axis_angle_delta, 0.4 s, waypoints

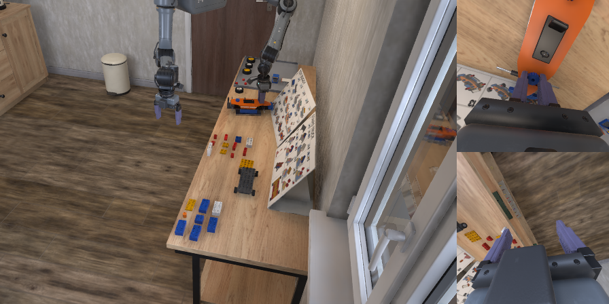R 359 -524 984, 0 0 -100, -94 -34 0, 94. L 390 134 844, 0 0 -100, -81 59 0, 23. Base. Camera 1478 -1374 1885, -52 59 -61, 73 69 5

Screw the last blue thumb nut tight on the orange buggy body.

right position: -0.1 0.0 0.0
left position: 0.0 0.0 0.1; rotation: 0.11 0.63 -0.77 0.2; gripper: 1.3
